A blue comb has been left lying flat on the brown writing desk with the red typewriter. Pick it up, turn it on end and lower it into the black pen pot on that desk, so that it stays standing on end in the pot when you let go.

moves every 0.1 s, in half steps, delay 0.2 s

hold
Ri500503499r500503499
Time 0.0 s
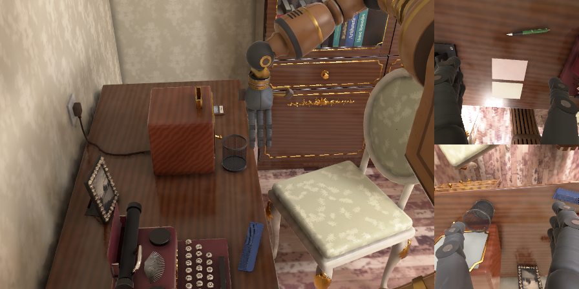C537 R526699531500600500505500400126t500425645i523574647m500574647r477574647e602605549 L459699334500600500495500600126t500576645i523426647m500426647r477426647e545649338

Ri500511495r500511495
Ri500517491r500517491
Ri500520489r500520489
hold
Ri500513491r500513491
hold
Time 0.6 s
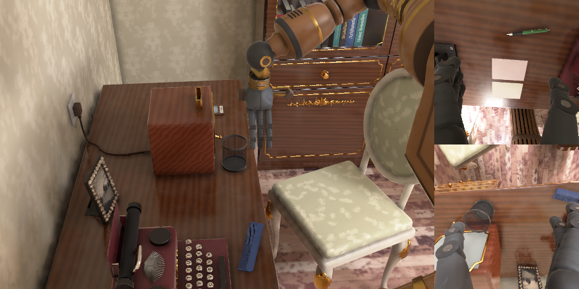C537 R526699531500600500505500400126t500425645i523592638m500574647r477592638e602605549 L459699334500600500495500600126t500576645i523426647m500426647r477426647e545649338

hold
R501502497500498500500t500501500i500504496m500499500r500504496
R504514488499488503500t500509500m500491500
R506530476498476505500t500512500m500488500
R506540466498468505500t500511500m500489500
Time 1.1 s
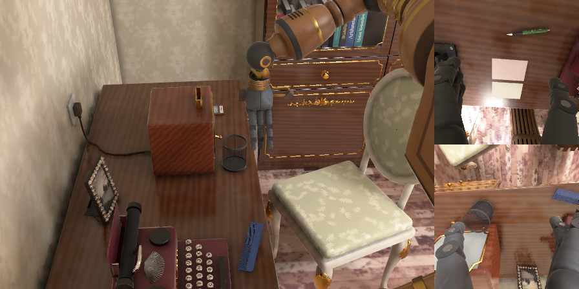C537 R526699530500600500507500400126t500425645i523600632m500573647r477600632e602606549 L459699334500600500495500600126t500576645i523426647m500426647r477426647e544649338

R503546458498464505500t500509499m500490499
R503552452498458505500t500508499m500489499 L502498499
R500558444498456505500t500507500m500489500
R498562437500454504500t500506500m500488500
R497566430501450504500t500507500m500487495
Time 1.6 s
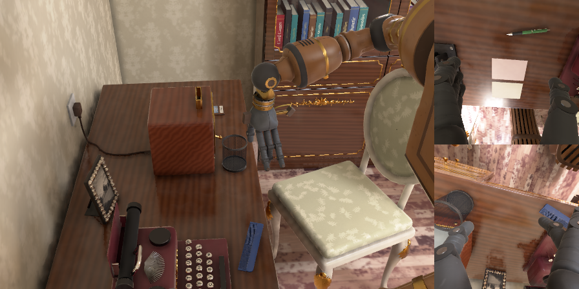C537 R527712519496600496540498408097t500440645i523599633m500555646r477599633e610631542 L459699334500600500495500600126t500576645i523426647m500426647r477426647e545649338

R495566425503448503500t500508500m500488492
R494566417504446500500t500509500m500487486
R491566409504446500500t500509499m500495493
R487566404506446498500t500509496m500496493
R486558413507450497500t500509493m500498496
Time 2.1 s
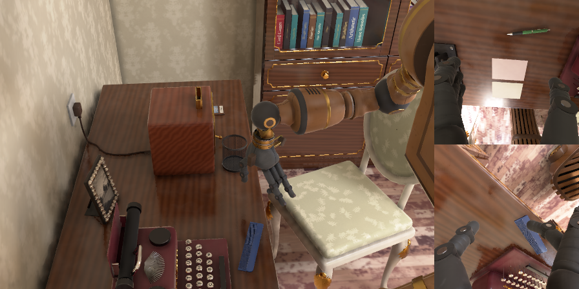C537 R526730499496600495579500438068t500449645i523599633m500535636r477599633e613665517 L459699334500600500495500600126t500576645i523426647m500426647r477426647e545650338

R487544426506458498500t500509490m500498496
R491532443506470498500t500509489
R493522460504480499500t500504493 L501498502
R498512477502488499500t500502495
R501504491t500501497
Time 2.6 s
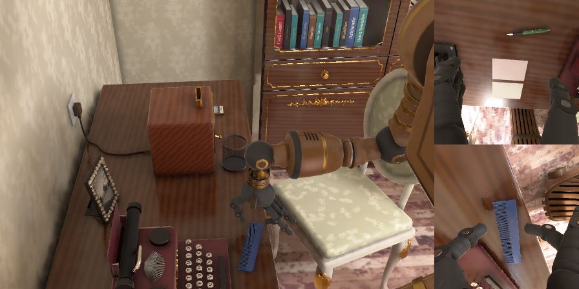C537 R523743479499600499596500472051t500464635i523599633m500532631r477599633e609681486 L459699333500600500495500600126t500576645i523426647m500426647r477426647e545650338

Rt500501500m500498499
R500500500500500500500t500503502i500502498m500493498r500502498
Rt500501499i500504496m500501500r500504496
Ri500502498m500502501r500502498
R499510498
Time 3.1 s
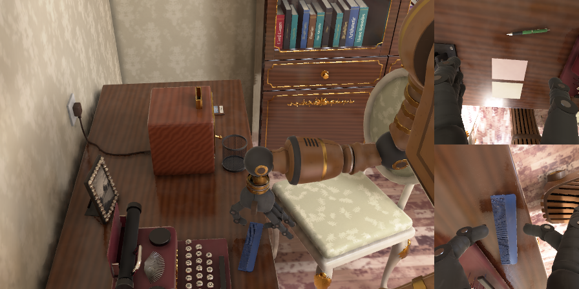C537 R522744477500600500597500476045t500466632i523598633m500529630r477598633e608683482 L459699334500600500495500600126t500576645i523426647m500426647r477426647e544649338

R499528496499500498500r500505496
R499536496499500496500i500502498
R499530498
R500518500
Ri500504497r500502498
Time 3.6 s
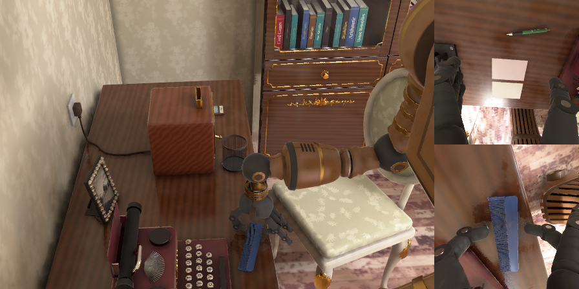C537 R522750476502600499597498476048t500466629i523596635m500532631r477600631e607683480 L459699334500600500495500600126t500576645i523426647m500426647r477426647e544649338

hold
hold
Ri500504496r500502498
Rt500503500i500504496m500496500r500502498
Rt500504500m500495500
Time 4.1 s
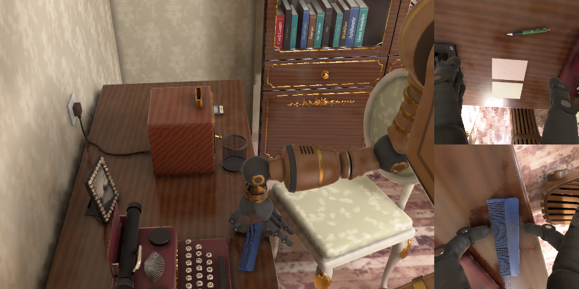C537 R522752476502600499597498476048t500466629i523599632m500532631r477600631e606683480 L459699334500600500495500600126t500576645i523426647m500426647r477426647e544649338

hold
Rt500504500m500495500
Rt500506500m500495500
Rm500495500
Rt500505500m500495500
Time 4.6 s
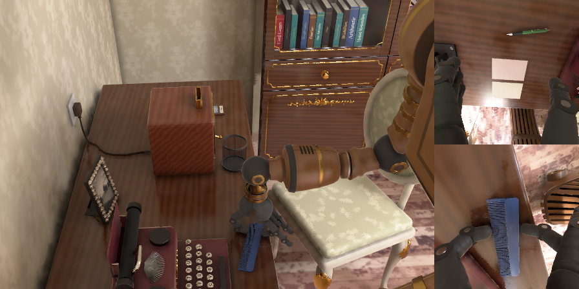C537 R522752476502600499597498476038t500470629i523599633m500526631r477600632e606683480 L459699334500600500495500600126t500576645i523426647m500426647r477426647e544649338

Rt500501500m500498500
Rt500500499i500503497m500496498r500502498
Rt500501498i500500499m500494497r500499501
Ri500497502r500496503
R500496500t500504498i500496503m500494498r500495504
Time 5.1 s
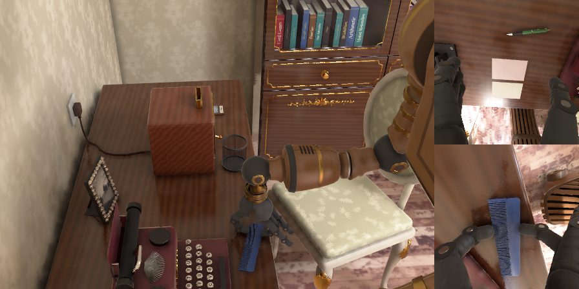C537 R522752476502600499597498476033t500473630i523598633m500524631r477600632e606683480 L459699334500600500495500600126t500576645i523426647m500426647r477426647e544649338

R500492500i500497502r500495504
R500484500r500494504
R500478500i500501499
R500470500
R500468500i500503498r500496503
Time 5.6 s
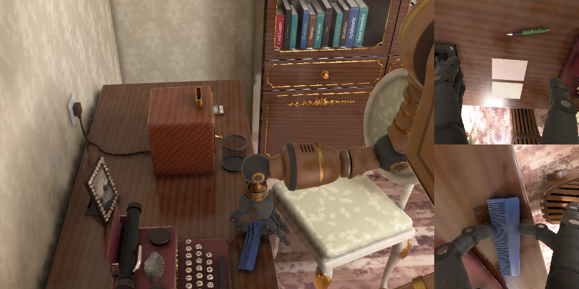C537 R522749476502600499597498476033t500472629i523589640m500523631r477592638e606683480 L459699334500600500495500600126t500576645i523426647m500426647r477426647e544649338

R500480500r500495503
hold
R500498500r500499500
Rr500499500
Rr500498501
hold
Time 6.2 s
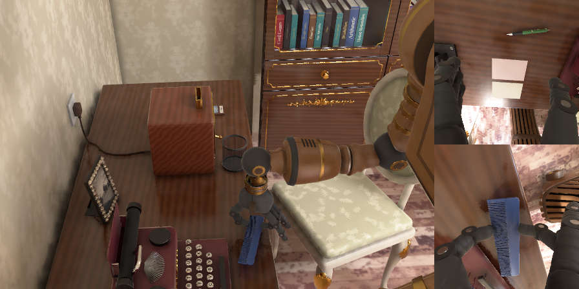C537 R522744476502600500597498476033t500472629i523589640m500523631r477586641e607683481 L459699334500600500495500600126t500576645i523426647m500426647r477426647e544649338

R499494513503500503500t500506498m500490496
R493484539512500508500t500508497i500501499m500487494r500497501
R488472560518498513500t500509497r500497501
R486466570521496516500t500509496i500500499m500486494r500496502
R481458580525492521500i500501499r500497502
R477450592531488525500
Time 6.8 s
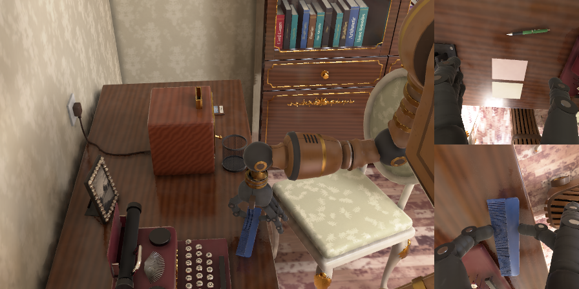C537 R520741484496600507597505477033t500472629i523588641m500523631r477582643e608682486 L459699334500600500495500600126t500576645i523426647m500426647r477426647e544649338

R474442595536484527500
R477440592542480527500
R479438587544478526500
R484438581546480525500
R488436575546480525500
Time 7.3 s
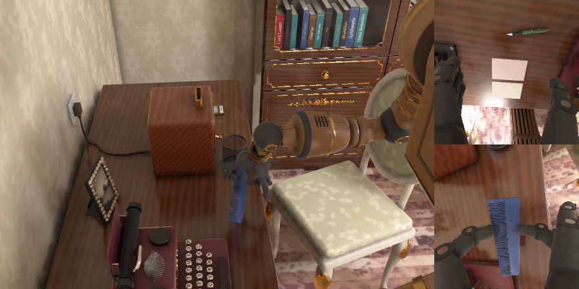C537 R513727509471590534595532495033t500472629i523584643m500523631r477579645e615675501 L459699334500600500495500600126t500576645i523426647m500426647r477426647e544649338

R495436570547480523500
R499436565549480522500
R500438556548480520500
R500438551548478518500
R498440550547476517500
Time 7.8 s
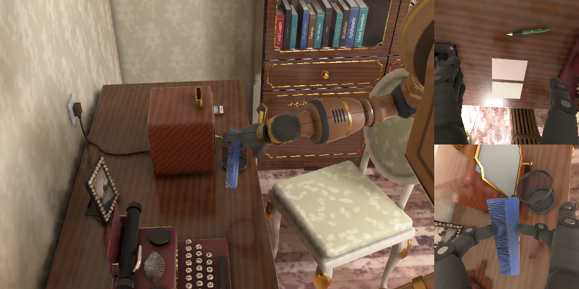C537 R509709529445560558583547531033t500473629i523584643m500523631r477579645e625665515 L459699334500600500495500600126t500576645i523426647m500426647r477426647e544649338

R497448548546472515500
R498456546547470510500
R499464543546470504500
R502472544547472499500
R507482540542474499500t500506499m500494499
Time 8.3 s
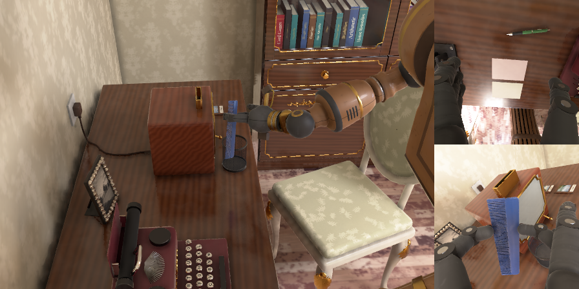C537 R508693543423524559564535568032t500473629i523584643m500523631r477579645e630649529 L459699334500600500495500600126t500576645i523426647m500426647r477426647e544649338

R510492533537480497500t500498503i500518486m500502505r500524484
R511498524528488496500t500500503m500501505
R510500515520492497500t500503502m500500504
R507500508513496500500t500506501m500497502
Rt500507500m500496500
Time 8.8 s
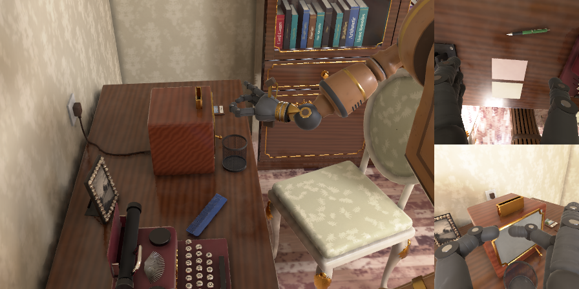C537 R509689552412506547547505588013t500480628i523593637m500511629r477595636e629636538 L459699334500600500495500600126t500576645i523426647m500426647r477426647e544649338

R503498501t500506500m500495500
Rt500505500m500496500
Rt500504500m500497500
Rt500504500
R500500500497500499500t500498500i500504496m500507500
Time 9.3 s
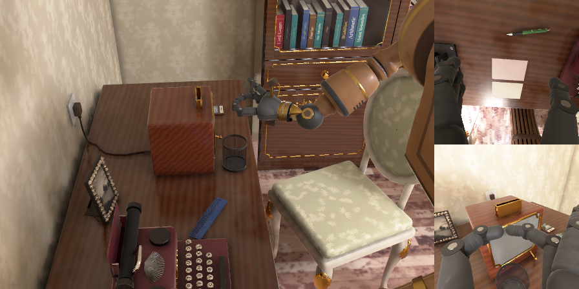C537 R510689553411503545546500589001t500488629i523598634m500506630r477602629e630635538 L459699334500600500495500600126t500576645i523426647m500426647r477426647e544649338

R501508497489506500500t500488501m500516500
R502518495479514501500t500480500m500523500
R503522492471520502500t500479500m500522500
R502524493467522502500
R500530496462524501500i500504497
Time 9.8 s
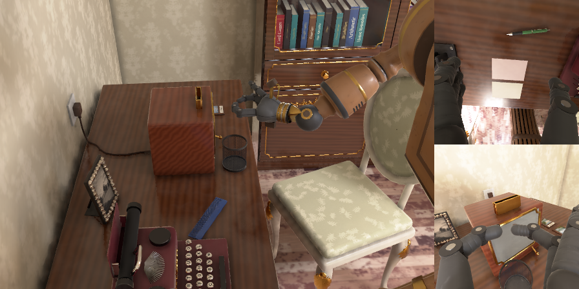C537 R510691553413507549550507586018t500482630i523597634m500517631r477602629e630638537 L459699334500600500495500600126t500576645i523426647m500426647r477426647e544649338

R499536498458528501500
R500540496456532502500t500498500
R501542491453532501500i500504496
R501544487454532498500
R503546480454532498500i500504497
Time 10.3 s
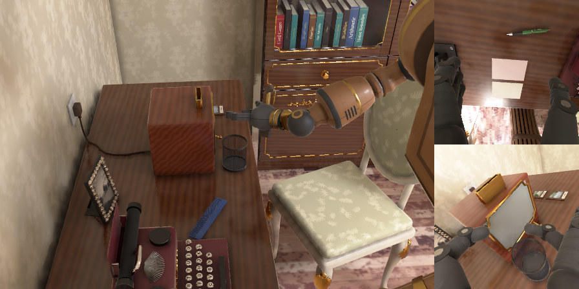C537 R511700552428527563569537563048t500467629i523599632m500532631r477602629e630649530 L459699334500600500495500600126t500576645i523426647m500426647r477426647e545649338

R503548469454532496500
R502550461453530494500
R500552449452528492500i500501499
R494554440452528491500
R488554434451526489500
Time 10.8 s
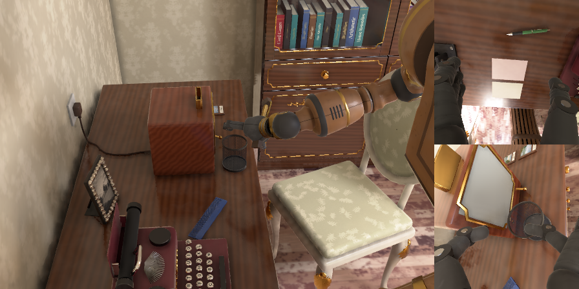C537 R512714545448557564583553519048t500466629i523602629m500532631r477602629e624659522 L459699334500600500495500600126t500576645i523426647m500426647r477426647e545649338

R479552429453524488500
R470552426451522484500
R462552427450520480500
R456550429451518478500
R452548428454514475500
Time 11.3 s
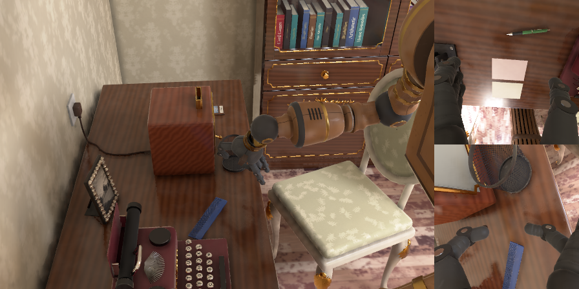C537 R508730526470586541588542475048t500466629i523602629m500532631r477602629e611671509 L459699334500600500495500600126t500576645i523426647m500426647r477426647e545650338

R454540436461508476500
R460528445471504479500
R473518457478502482500
R484510470485500489500
R494504485 L503498501
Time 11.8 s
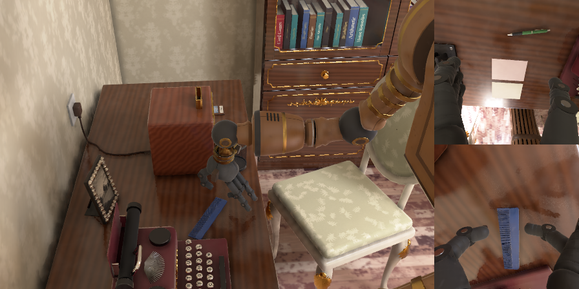C537 R497743507494600507589508455048t500466629i523602629m500532631r477602629e585674496 L459699334500600500495500600126t500576645i523426647m500426647r477426647e544650338

R498500494 L502498499
R499498498500500500500
hold
R500504500
R501522502
